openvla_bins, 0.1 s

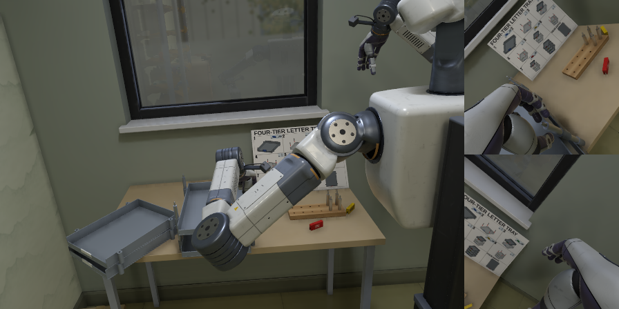R 483 -306 1264, 8 93 36, -3 -36 93, 96, tips 15 -12 123, 21 106 124, 4 106 125, -13 107 122, -28 104 102. L 59 148 1193, 9 91 42, -33 42 -85, 23, tips 15 -28 124, 24 -66 125, 6 -66 125, -10 -41 60, -22 -40 55. Base. Camera 761, -8 -93 -36

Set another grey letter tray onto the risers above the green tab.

128 128 128 128 128 128 255 128 128 128 128 128 128 128 128 128 128 128 128 128 128 128 116 120 125 130 120 122 63 128 128 128 128 128 128 128 128 128 128 128 128 128 128 128 128 128 128
